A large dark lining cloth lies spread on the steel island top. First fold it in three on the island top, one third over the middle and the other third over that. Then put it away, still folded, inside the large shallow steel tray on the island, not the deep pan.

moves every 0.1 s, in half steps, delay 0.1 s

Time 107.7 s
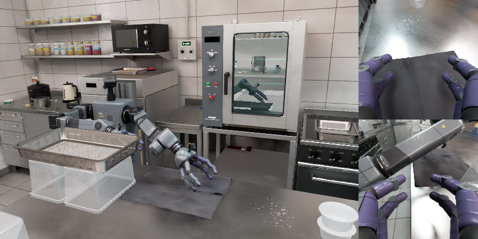C516 R435647627582538456453500412052t522464676i522536676m478535676r478465676e290628715 L522657545562563453439499420118t522572677i522435678m478435678r478565678e461651676

L455502527518492522500t500509499i500484498m500484498r500516498
L453508527517492524500t500507499i500488498m500488498r500512498
L453514529517490526500t500505499i500492499m500492499r500508499
L453518529519490528500t500505499
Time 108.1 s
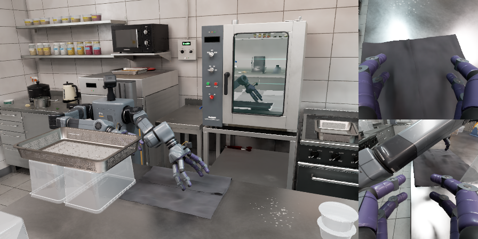C516 R435647627582538456453500412052t522464676i522536676m478535676r478465676e290628715 L512658551551578464443499418141t522581676i522420677m478420676r478580676e456647672

L453520529519490528500t500504500i500496500m500495500r500504500
L457522527517492524500t500504500i500496500m500496500r500504500
L466524520512494519500
L479526514509494513500i500499500r500501500
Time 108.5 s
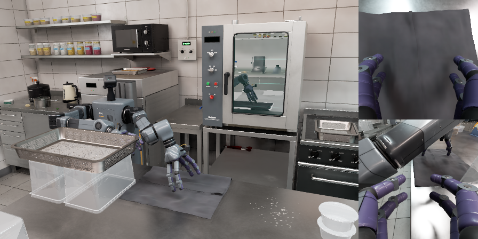C516 R435647627582538456453500412052t522464676i522536676m478535676r478465676e290628715 L502663558537590478449500414151t522587676i522414676m478413676r478586676e450641669

L491530509
L496524502
L498518500
L500508500
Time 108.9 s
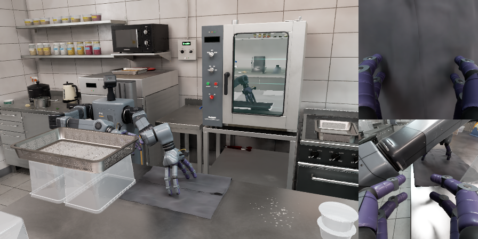C516 R435647627582538456453500412052t522464676i522536676m478535676r478465676e290628715 L499669560532593483452500412151t522588676i522413676m478412676r478587676e449642669

hold
L500504500
hold
Lm500502501
L502504498498504500500
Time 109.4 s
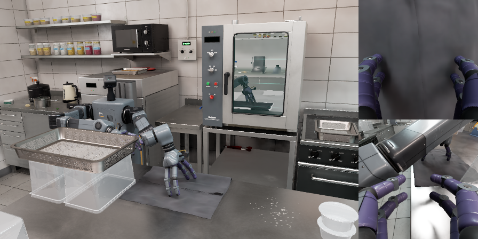C516 R435647627582538456453500412052t522464676i522536676m478535676r478465676e290628715 L499670560532593483452501412151t522588676i522413676m478412676r478588676e449643669

L505504493498508500500
L513504489498514498500
L520504482495522494500m500503501
L526504479493528495500
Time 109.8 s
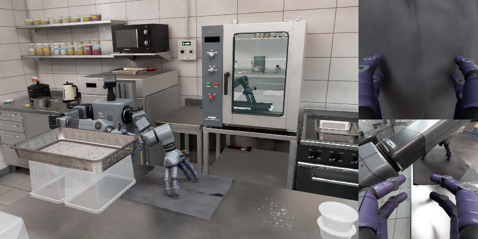C516 R435647628582538456453500412052t522464676i522536676m478535676r478465676e290628715 L500670558531593480445501417151t522588676i522413676m478411675r478588676e449642669

L526504477493530495500
L526504475493532495500m500504501
L519504474493532495500r500499501
L515504474491532495500
